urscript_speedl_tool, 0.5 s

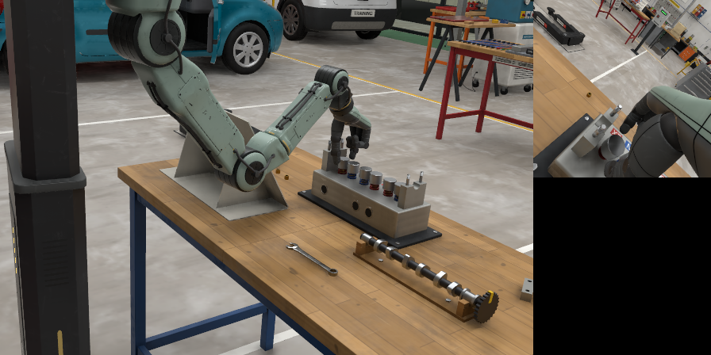R 259 551 1693, 0 100 0, 71 0 71, 31, tips 19 22 149, 20 91 150, 8 52 89, -13 48 80. Base. Camera 1549, 2 35 94, 100 -7 0

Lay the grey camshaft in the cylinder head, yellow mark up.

speedl(in_tool([-0.102, -0.084, -0.080, -0.01, 0.00, 0.08]), a=5)
rq_move(186)
set_thumb([0.000, 0.000, 0.000])
set_index([0.000, 0.000, 0.000])
set_middle([0.000, 0.000, 0.000])
set_ring([0.000, 0.000, 0.000])
set_base([0.000, 0.000, 0.000])
